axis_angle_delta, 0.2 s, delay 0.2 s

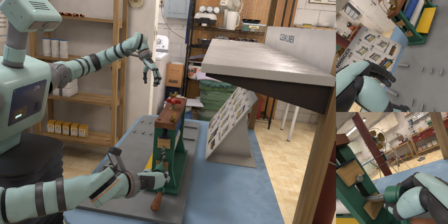R 636 -166 94, 2 96 -28, 100 -2 0, 0, tips 14 39 101, 17 44 104, 6 39 101. L 469 419 216, 0 0 -100, -86 51 0, 48, tips 13 -9 104, 18 -69 105, 4 -70 105. Base. Camera 745 -881 504, -13 94 -30, 98 16 8

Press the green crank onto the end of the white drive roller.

right position: -0.2 0.1 -0.2; rotation: -1.00 0.07 0.07 5.6; thumb: 0.5 2.1 -1.2; index: -0.1 -2.1 -1.2; middle: -0.1 -0.5 -0.3
left position: 0.0 0.0 0.0; gripper: 4.8; thumb: 0.0 0.0 0.0; index: 0.0 0.0 0.0; middle: 0.0 0.0 0.0
base: 0.0 0.0 0.0
